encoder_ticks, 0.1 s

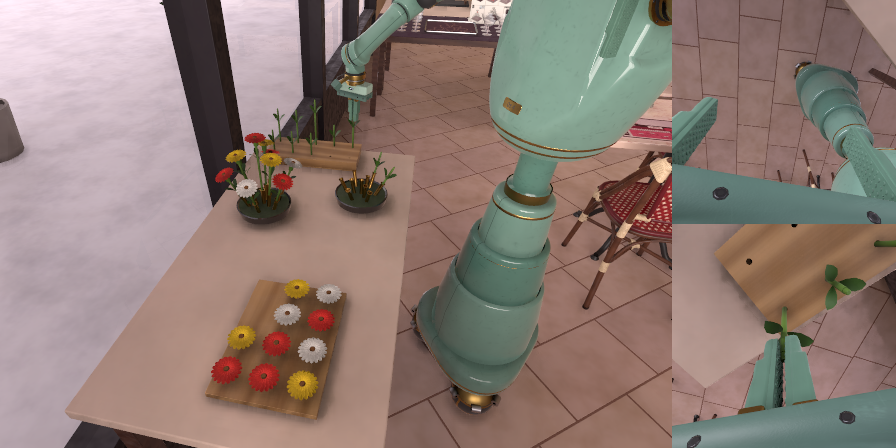R joints 35 68 -66 83 92 -70 -4, 360 -483 955, 0 0 -100, 62 -79 0, 5. L joints 5 136 0 117 161 -90 46, 312 386 1394, 0 0 -100, 0 -100 0, 110. Torso joints 548. Base. Camera 835 741 1551, -25 -73 -63, -95 32 0
2443,2817,1303,2988,3095,1253,2008,5,2110,3594,2049,3378,3878,1023,2569,110,548,0,0,2048

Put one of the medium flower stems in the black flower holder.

2446,2823,1304,2997,3099,1246,2013,0,2111,3594,2049,3378,3878,1023,2568,110,548,0,0,2048
